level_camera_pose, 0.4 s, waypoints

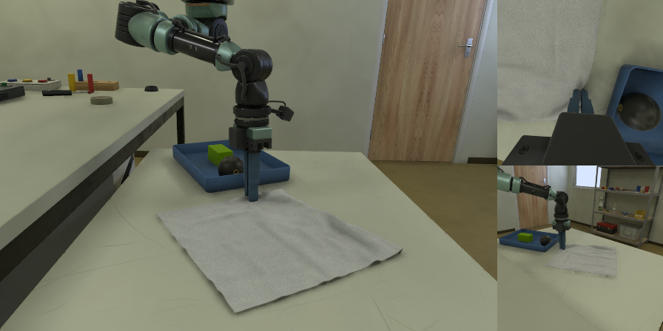R 13 286 681, 2 100 -4, -49 4 87, 3. Camera 1019, 1 32 95, 100 -2 0
R503571420502600496451504587003

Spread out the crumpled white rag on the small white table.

R501563419500600500451500587006
